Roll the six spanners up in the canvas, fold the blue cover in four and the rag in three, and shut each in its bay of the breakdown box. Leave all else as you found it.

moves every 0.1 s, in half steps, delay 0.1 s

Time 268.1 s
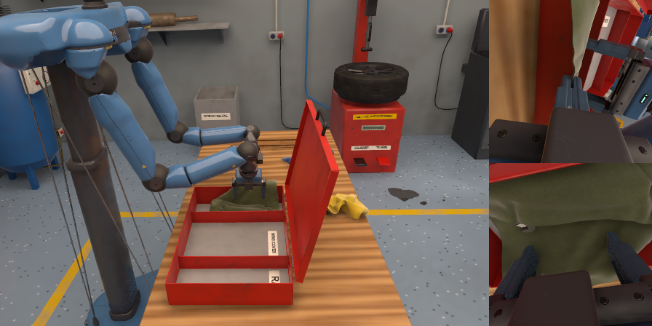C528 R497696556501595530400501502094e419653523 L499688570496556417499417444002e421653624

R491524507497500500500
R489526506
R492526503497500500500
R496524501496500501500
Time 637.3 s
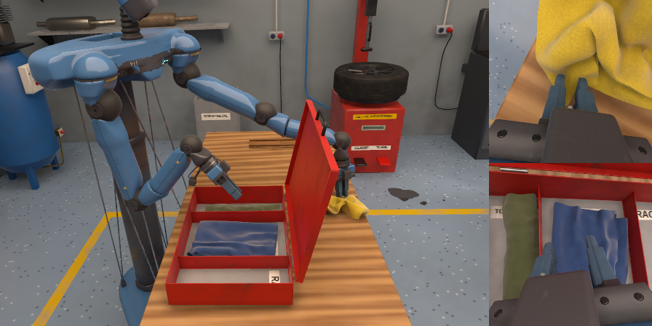C528 R488673522565574481506471404042e393685542 L590710571505599486406500465013e516628606

hold
L498506501498500501495
hold
L498506501500500500494
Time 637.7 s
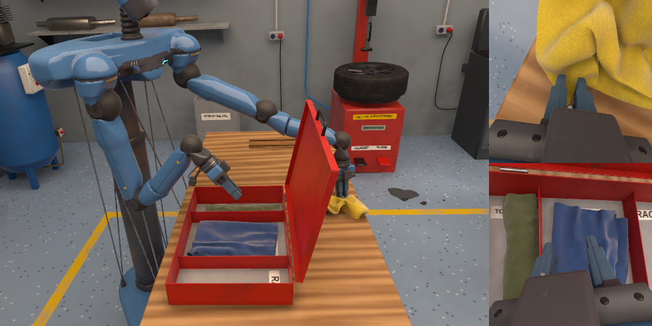C528 R488673522565574481506471404042e393685542 L590710571505599486406500465014e516628607

hold
hold
hold
L497506500500500500495
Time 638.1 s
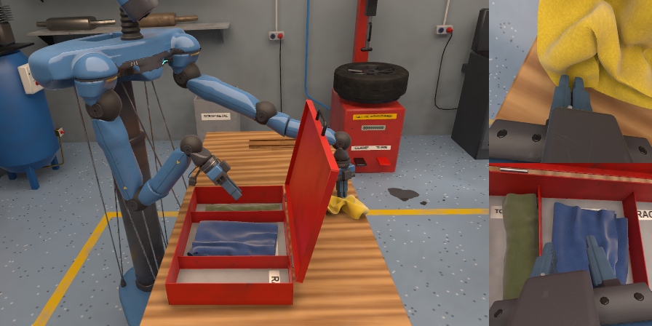C528 R488673522565574481506471404042e393685542 L590710571505599486406500465006e515629607

hold
hold
hold
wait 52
L493508508502496503500
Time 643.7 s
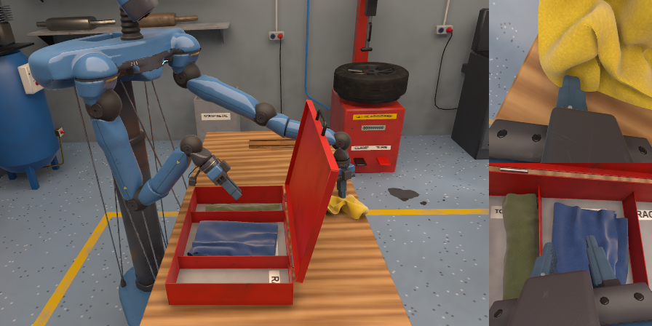C528 R488673522565574481506471404042e393685542 L590710571506599486406501465000e515631607

L488508517505494504500
L481508525506492505500
L475508532508488504500
L471508541508488504500
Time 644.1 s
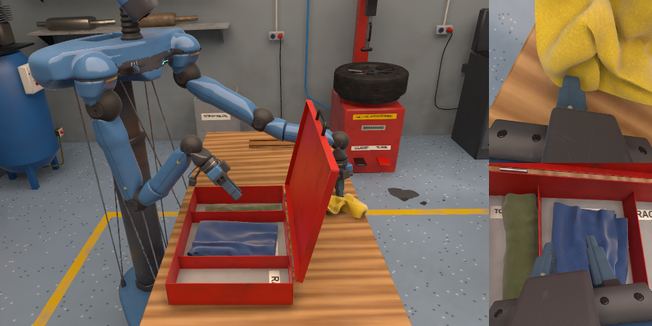C528 R488673521565574481506471404042e393685542 L588710574504599490408500461000e512637608

L466506544509488505500
L462508545508486507500
L458510548506484505500
L455510550506484505500
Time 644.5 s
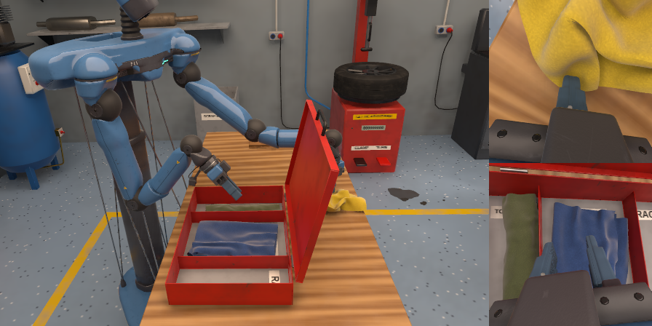C528 R488673521565574481506471404042e393685542 L579710584502600496413500450000e503653613

L455510550505486504500
L455508550502486503500
L455508550502488503500
L461508548502490503500
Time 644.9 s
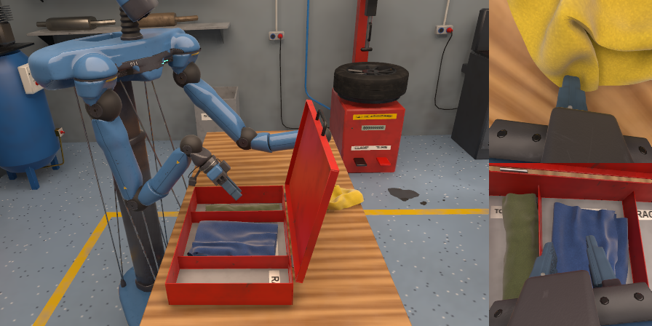C528 R488673521565574481506471404042e393685542 L571710593501600498418500442000e496661618

L466508541501492502500
L473508534501494502500
L480508526
L488508514
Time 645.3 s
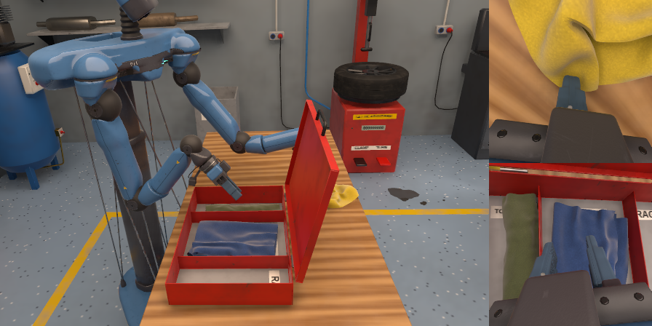C528 R488673521565574481506471404042e393685542 L564710601501600498421500438000e488668623

L495508506501498502500
hold
hold
hold
hold
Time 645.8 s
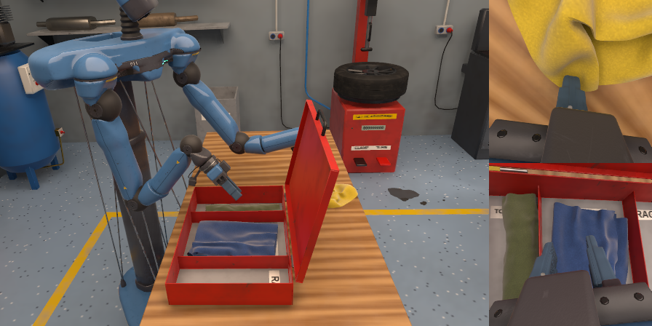C528 R488673521565574481506471404042e393685542 L564710602501600498422500438000e488669623

L498490501
L500472500502500503500
L507454492
L510448487
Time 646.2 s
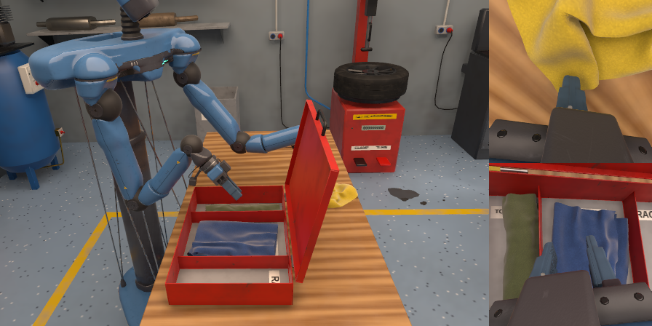C528 R488673522565574481506471404042e393685542 L564706602500600499422499438000e489668623

L509456485503500500500
L506468488
L502482493
hold
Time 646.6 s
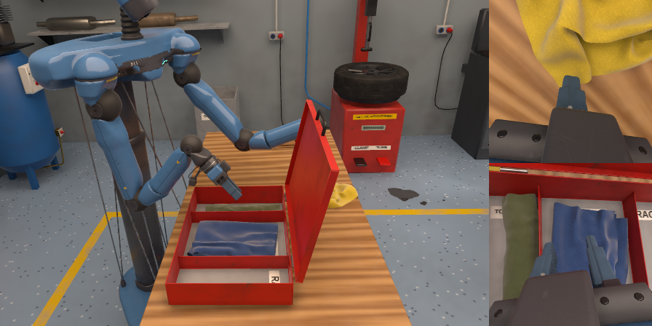C528 R488673521565574481506471404042e393685542 L566698599500600501422500438000e493664620

L500500500
hold
L500500500500500500514
L498506504500502500500
L496514505500502500535
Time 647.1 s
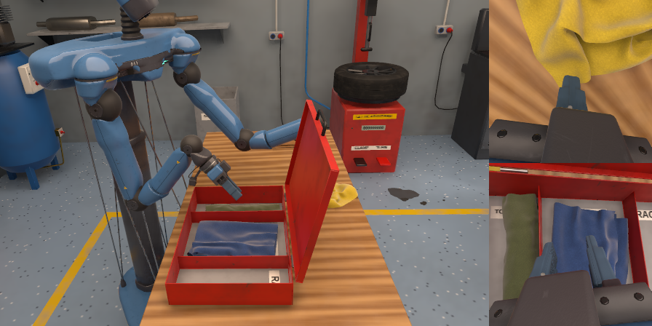C528 R488673522565574481506471404042e393685542 L566698599500600500422500438000e494664620

L493520508500504500500
L492524509500504500536
L493528508500504500500
L495532506500506500500
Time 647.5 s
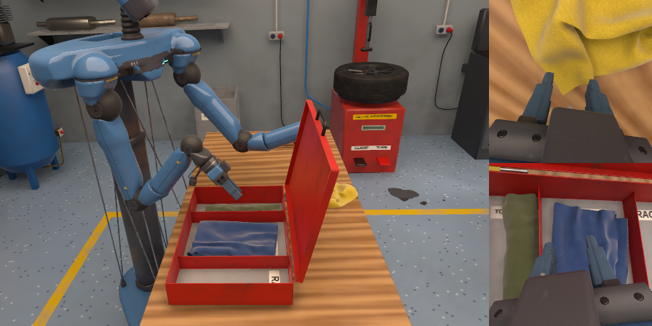C528 R488673522565574481506471404042e393685542 L565703600500600500420500440052e491666621

L495532506500506500500
L498526504500504500500
L498518501500502500500
L500514500500502500500
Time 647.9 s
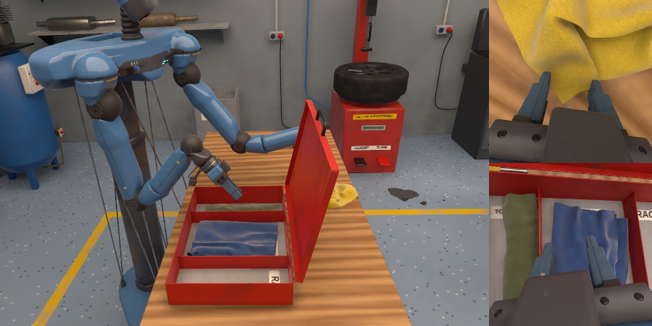C528 R488673522565574481506471404042e393685542 L564710601499600501418500443052e489668622

L500510500500502500500
L500506500500502500500
hold
hold
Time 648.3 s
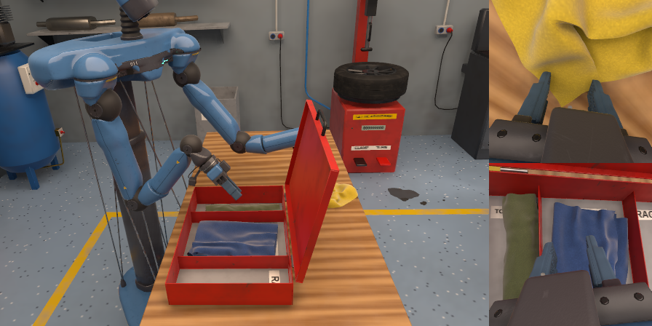C528 R488673522565574481506471404042e393685542 L564710601499600500417500444052e489668622

L500506500500500500493
hold
L500506500502500499493
hold
L501506502500500500497
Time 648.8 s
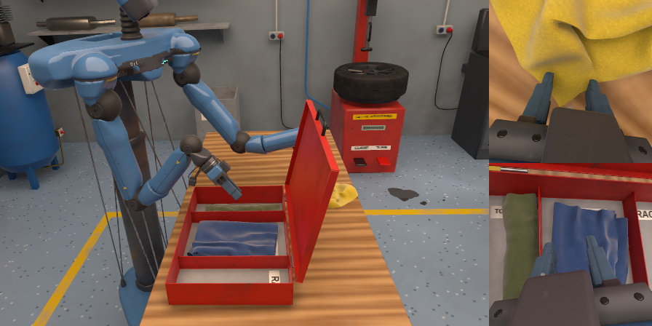C528 R488673522565574481506471404042e393685542 L564710601500600500417500444045e489668622

hold
hold
L500506500503500500509
L500506500503500500495
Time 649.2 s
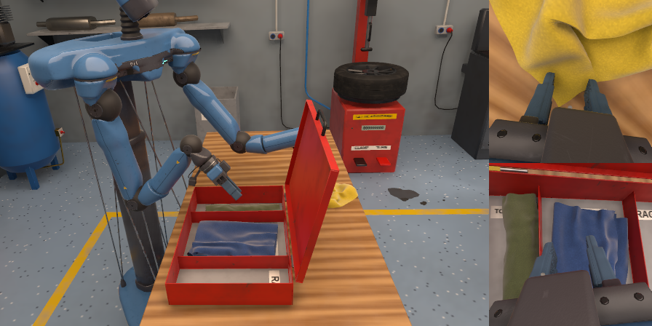C528 R488673522565574481506471404042e393685542 L564710601499600499417499445042e489668622

hold
hold
hold
hold
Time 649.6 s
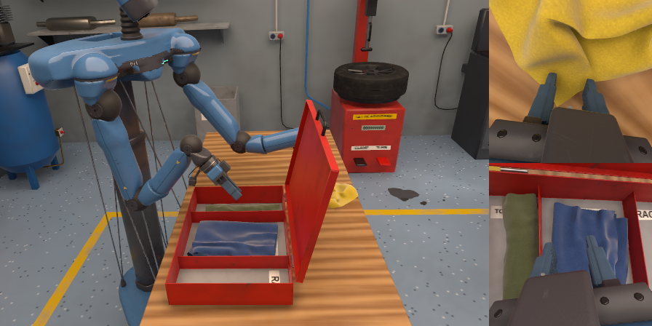C528 R488673522565574481506471404042e393685542 L564710601499600500417499445038e489667622

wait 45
L501506502502498499492
hold
L500506503500500500500
hold
hold
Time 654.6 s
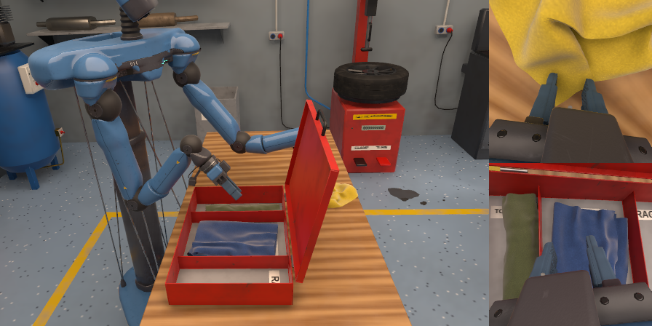C528 R488673521565574481506471404042e393685542 L564710601499600500417499444030e489668622

L500506500
L500506500502500499493
hold
L501506502501500502497
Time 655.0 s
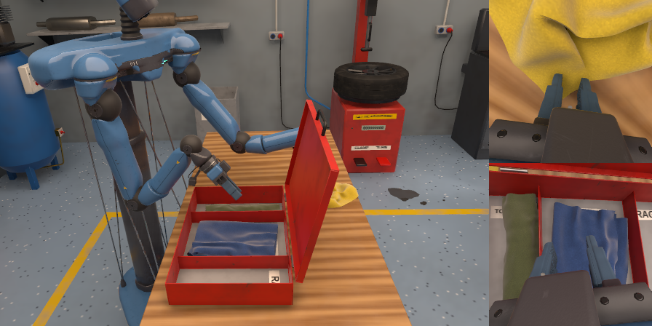C528 R488673522565574481506471404042e393685542 L564710601500600500417500444023e489668622

hold
hold
L500506503502498499495
hold
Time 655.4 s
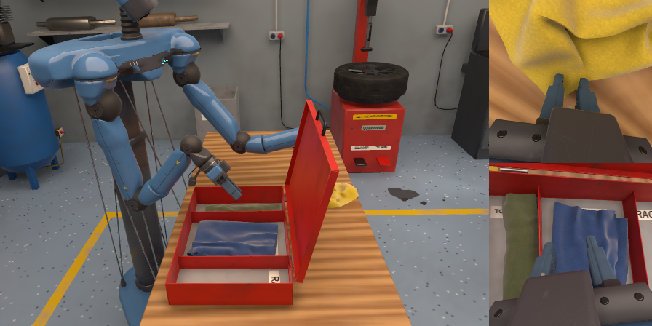C528 R488673521565574481506471404042e393685542 L564710601499600500417499444016e490667622

L500506500500500500497
hold
hold
L501506502503500500496
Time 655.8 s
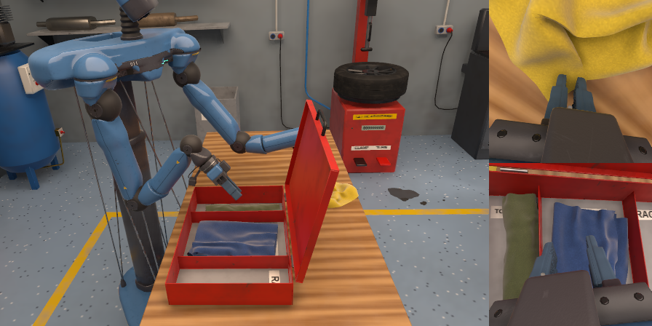C528 R488673522565574481506471404042e393685542 L564710601499600500417499444013e489668622

hold
L498506501500500500497
hold
hold
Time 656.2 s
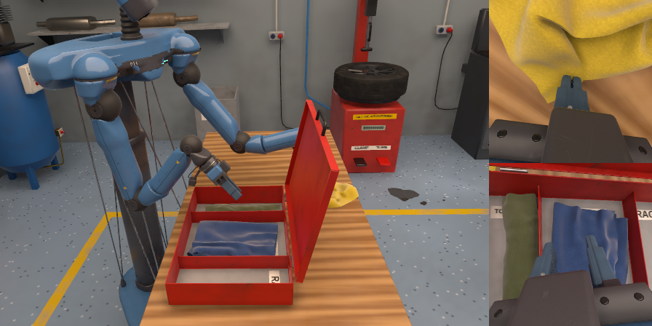C528 R488673521565574481506471404042e393685542 L564710601500600500417500444002e489668622

hold
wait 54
R501496502 L501508502
R501490502e500488500 Le497490500
R502484499e497480500 Le496484501
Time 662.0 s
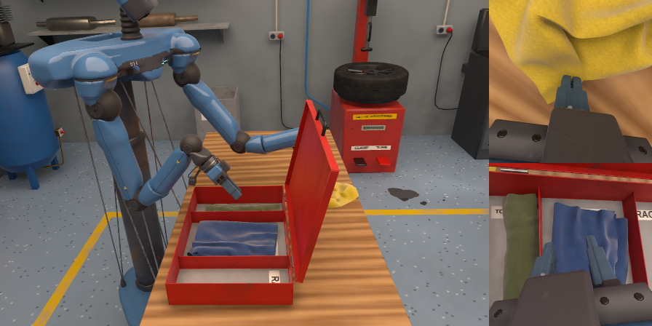C528 R488672522565574481506471404042e394685542 L564710601500600500417500444002e489668622

R502480499e497478500 Le496480501
R500476500e500476500 L498508501e496480501
R501472502e500470500 Le496474501
R503468500e500466500 Le496470501
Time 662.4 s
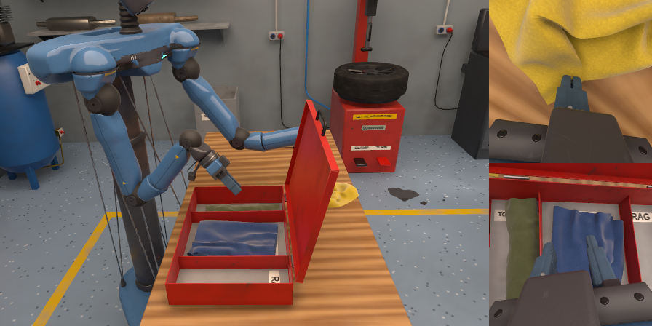C528 R488667521565574481506471404042e393680542 L564710601500600500417500444002e488663622

R503464500e500464500 Le496466501
R500462500e500462500 Le496464501
R500460500e500460500 Le497462500
R500460500e500460500 Le497462500
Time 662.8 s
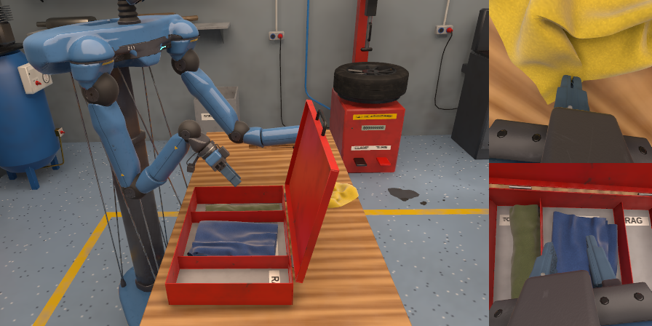C528 R488657521565574481506471404042e393669542 L564710601500600500417500444002e488654623

R503458500e502460499 Le500460500
R503458500e502460499 Le502458499
R503460500e500460500 Le502458499
R501462502e500460500 Le503458498
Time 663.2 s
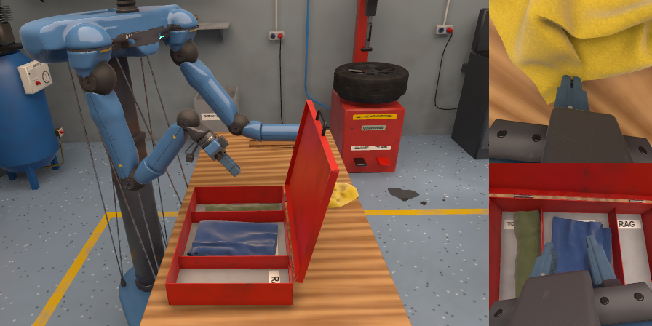C528 R488649521565574481506471404042e394663542 L564710601500600500417500444002e488647623

R500462500e498460501 Le506456498
R502466499e496462501 Le506456498
R503470500e497466500 Le508460497
R501474502e500472500 Le506466498
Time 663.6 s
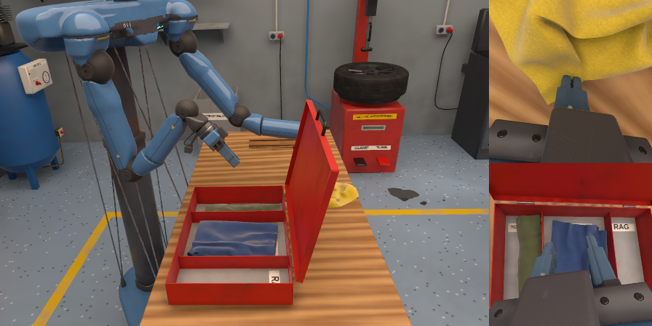C528 R488640522565574481506471404042e393652542 L564710601500600500417500444002e489635622

R503476500e500478500 Le506472498
R502480499e502482499 Le506478498
R502486499e502488499 L498506501
R503492500e500492500
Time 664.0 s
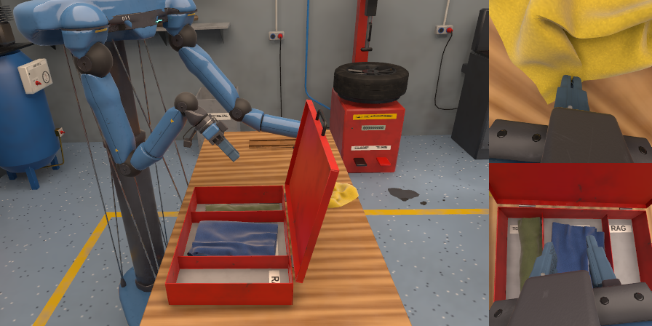C528 R488636521565574481506471404042e393648542 L564710601500600500417500444002e490630622

hold
hold
hold
L498506504
L494498512501498502500
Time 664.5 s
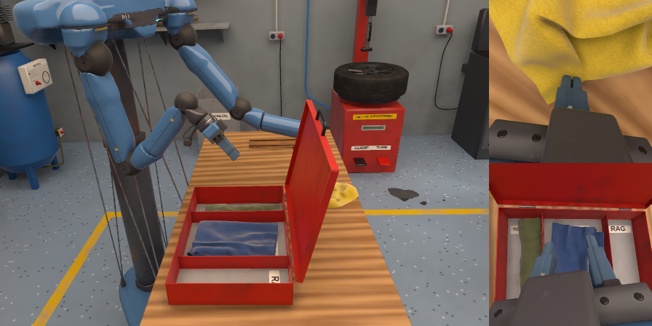C528 R488635521565574481506471404042e393647542 L564710601500600500417500444002e490629622

L488492524
L484486535500496497500
L478482543500494497495
L470482549500494497500
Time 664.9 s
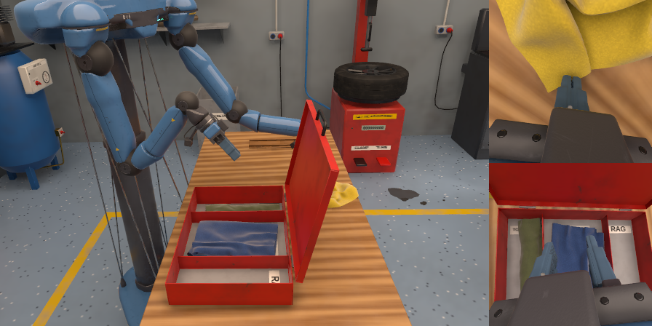C528 R488636521565574481506471404042e393647542 L562708607500600500418500442001e486633625

L468482553500494497500
L468486553500494497500
L467490551500494497500
L462494549502494499500
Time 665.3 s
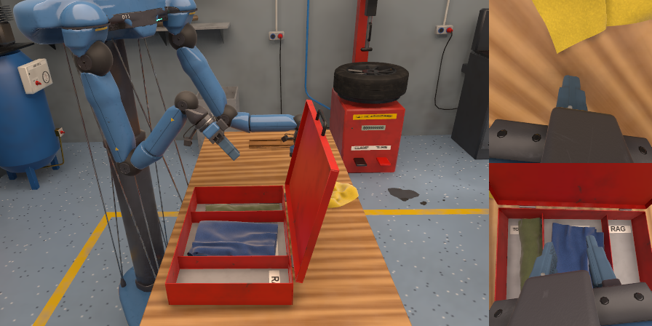C528 R488635521565574481506471404042e393647542 L553704620503600500422503438000e472641631

L460496549500494500500
L460496549499494498500
L457496552500494497500
L455496550500494497500
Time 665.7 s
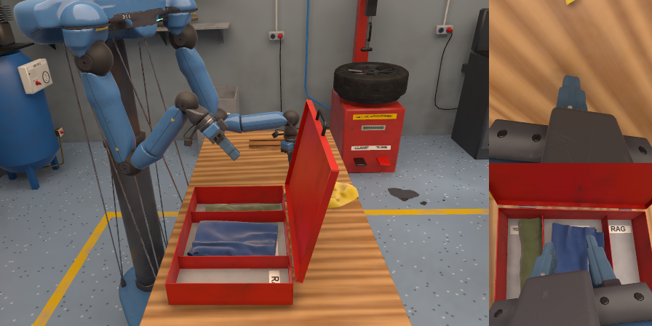C528 R488635522565574481506471404042e393647542 L545704630505600500424503435000e464644634

L454496546500494497500
L452498545500494497500
L452500545502494499500
L454500541502494499500
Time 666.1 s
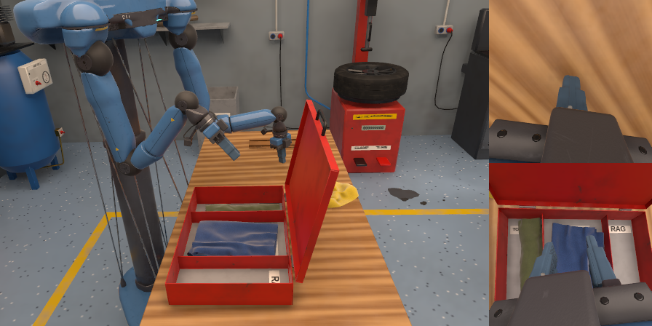C528 R488635522565574481506471404042e393647542 L535703640507600500427505431000e452647637

L455500537500494497500
L459500532500494497500
L464498528
L472498522500496500500
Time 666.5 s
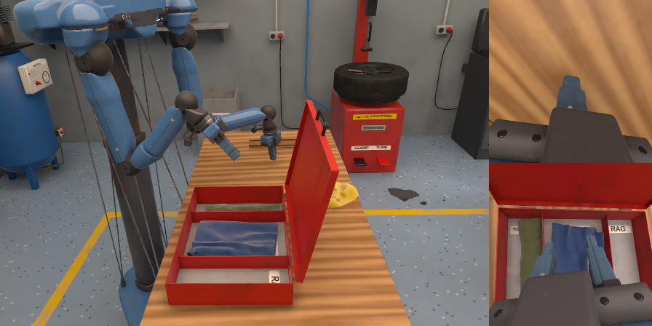C528 R488635522565574481506471404042e393647542 L525703648509600501430507428000e442648637

L478500514500496500500
L489500509
L497500502
hold
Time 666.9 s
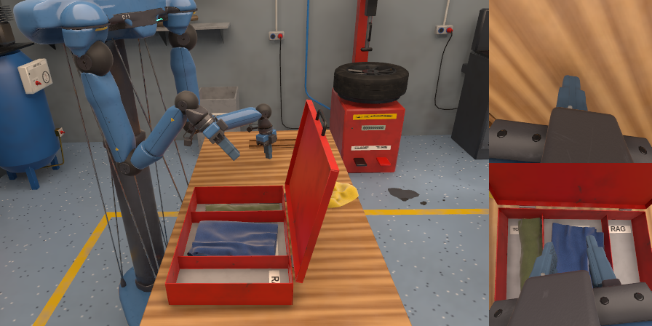C528 R488635522565574481506471404042e393647542 L521703651509600501432507427000e437648637

hold
L506484488500502500514
L516468475500504500500
L524458466498506501500
L532452460497508502526
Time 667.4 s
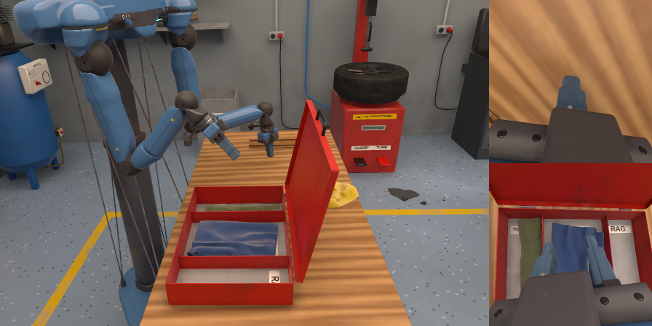C528 R488635522565574481506471404042e393647542 L524697646509600500430506429010e440648637

L540452451497508502500
L546456442497508500512
L550462438496508501500
L552468437497510502512
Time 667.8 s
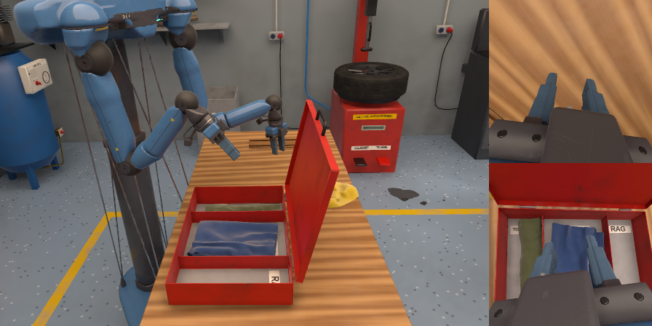C528 R488635522565574481506471404042e393647542 L533688636508600498426505433037e449647637

L552474434497510502500
L553482431496508501511
L554486433496510501500
L555488437497510500507
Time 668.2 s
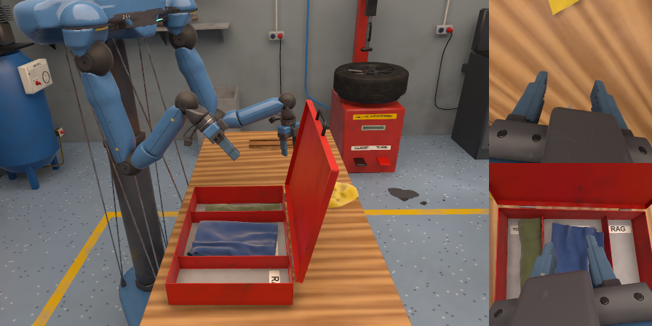C528 R488635522565574481506471404042e393647542 L547683619506600495420501439060e466643633

L550492443497508500500
L542498450498506501505
L534498459498504501500
L525498470497504500500
